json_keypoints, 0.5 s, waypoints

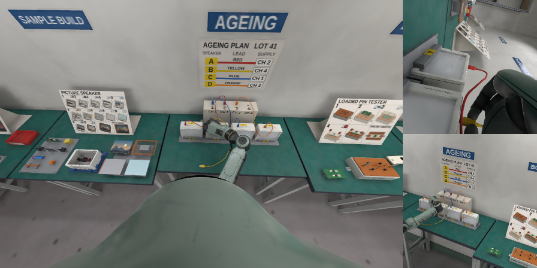R 661 -78 914, 93 9 -36, -1 98 22, 0, tips 20 43 127, 24 68 131, 8 54 76, -14 51 67. Base. Camera 103 -2 1575, 58 -1 -81, -2 -100 0
{"arm": {"points": [550.1, -88.1, 957.9, 661.5, -87.5, 912.1, 661.4, -67.9, 916.5], "thumb": [20.2, 42.9, 127.3], "index": [24.5, 67.7, 130.9], "middle": [8.0, 54.2, 75.7], "ring": [-13.7, 51.3, 67.4]}, "base": [0.0, 0.0, 0.000]}

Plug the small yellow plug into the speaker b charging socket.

{"arm": {"points": [549.4, -84.2, 954.9, 660.6, -88.5, 908.8, 661.4, -68.6, 913.3], "thumb": [22.9, 52.6, 123.5], "index": [26.5, 57.3, 125.4], "middle": [8.0, 53.4, 76.3], "ring": [-13.6, 50.5, 67.9]}}
